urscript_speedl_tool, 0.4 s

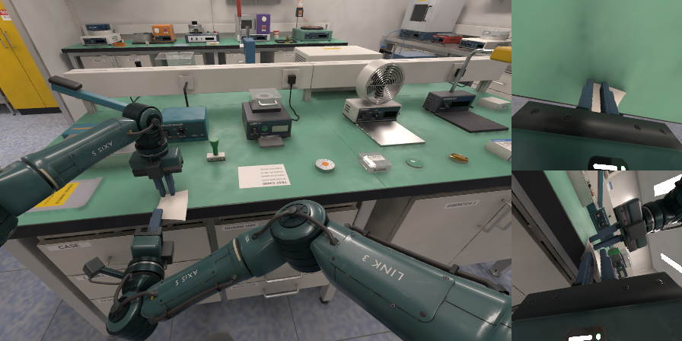R -229 400 351, -17 -1 99, 19 -98 3, 14. L -240 406 449, 1 100 0, 99 -1 16, 14. Head -8 37. Camera 1269, 0 60 80, 100 0 0

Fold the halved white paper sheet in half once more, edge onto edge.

speedl(in_tool([-0.002, -0.001, -0.019, 0.00, 0.02, 0.00]), a=5) # right
rq_move(223) # right
speedl(in_tool([0.045, 0.003, 0.000, 0.01, 0.00, 0.19]), a=5) # left
rq_move(223) # left
set_head([0.00, 0.00])
